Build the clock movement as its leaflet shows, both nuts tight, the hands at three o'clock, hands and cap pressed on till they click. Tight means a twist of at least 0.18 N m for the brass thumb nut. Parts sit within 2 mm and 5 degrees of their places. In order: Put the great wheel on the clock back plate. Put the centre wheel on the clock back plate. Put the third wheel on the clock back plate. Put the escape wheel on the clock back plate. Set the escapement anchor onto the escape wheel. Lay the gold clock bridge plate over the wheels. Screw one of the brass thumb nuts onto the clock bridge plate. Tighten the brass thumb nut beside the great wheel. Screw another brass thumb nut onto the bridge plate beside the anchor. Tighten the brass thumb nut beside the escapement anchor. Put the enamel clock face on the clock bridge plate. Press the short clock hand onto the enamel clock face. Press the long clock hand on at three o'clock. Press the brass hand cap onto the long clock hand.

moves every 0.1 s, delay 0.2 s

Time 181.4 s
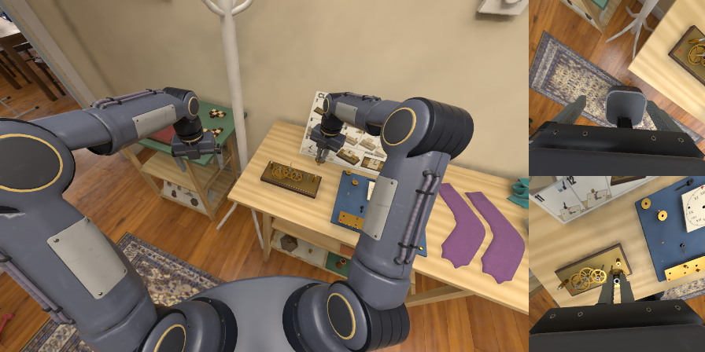C551 R547642385500600500575500434010e556553315 L447623356500600500599500511110e426541284

R491527501
R498524498
R500515499
R500508499
hold
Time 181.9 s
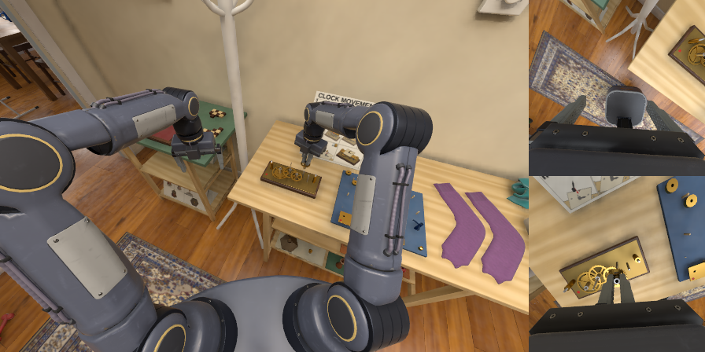C551 R540653388500600500575500434010e553558320 L447623356500600500599500511110e426541284

hold
hold
R500501499
R500504499
R500506498
R499505498
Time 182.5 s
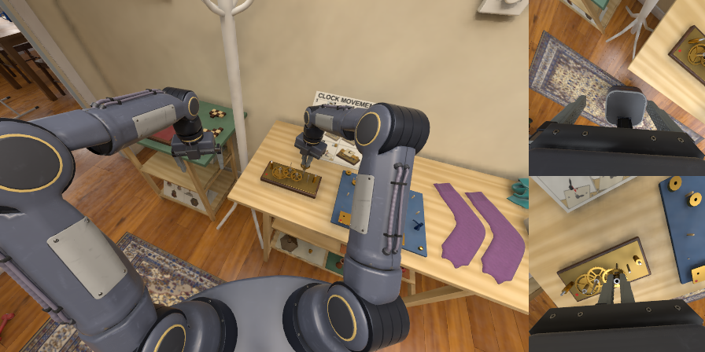C551 R540655388500600500575500434010e553558320 L447623356500600500599500511110e426541284

R499504499
R499504500
R499506500
R499500499
R499500499
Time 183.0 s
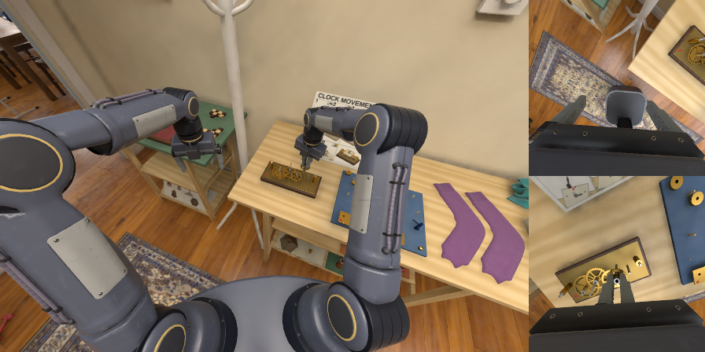C551 R540656388500600500575500434010e553559321 L447623356500600500599500511110e426541284

hold
hold
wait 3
R498501498
R498501497
hold
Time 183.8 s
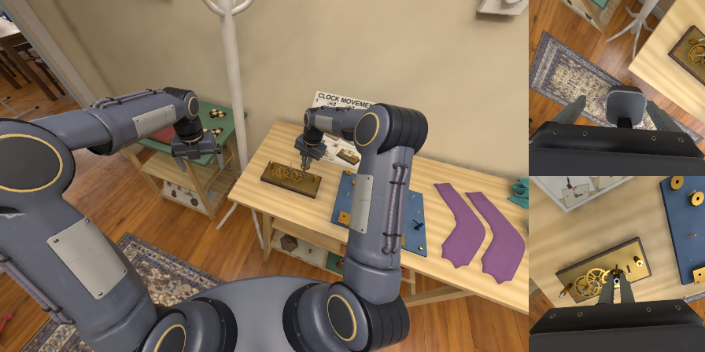C551 R540656388500600500575500434010e553559321 L447623356500600500599500511110e426541284

R500500498
hold
R500501499
hold
R499501500
R498501499
hold
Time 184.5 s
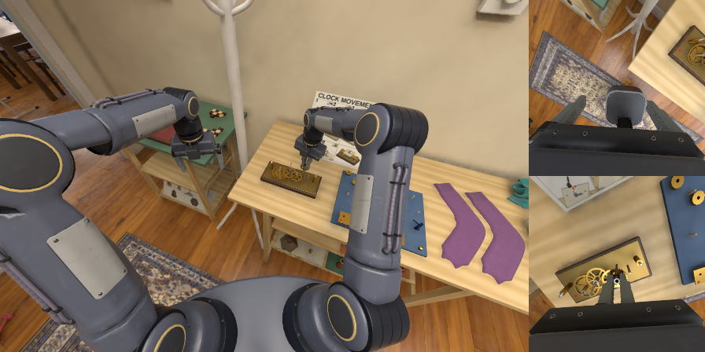C551 R540656388500600500575500434010e553559321 L447623356500600500599500511110e426541284

hold
R498500499
hold
hold
hold
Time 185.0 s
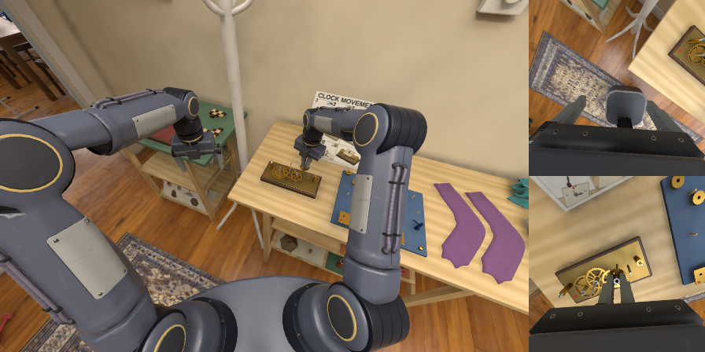C551 R540656388500600500575500434010e553559321 L447623356500600500599500511110e426541284

R499501498
R500502498
R500503498
R499504498
R499506498
R499506498
R500507498
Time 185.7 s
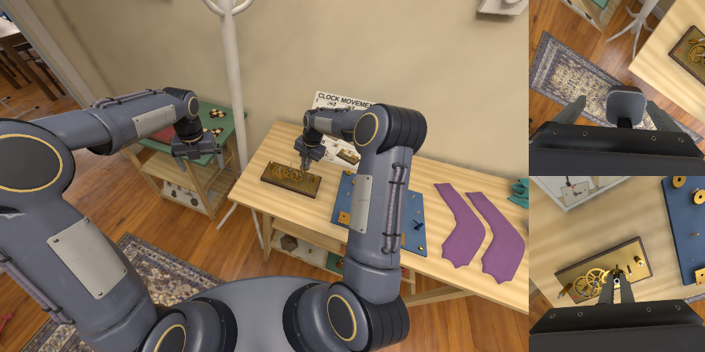C551 R540658388500600500575500434010e553559321 L447623356500600500599500511110e426541284

R500506499
R499506499
R499506499
R500507498
R500507498
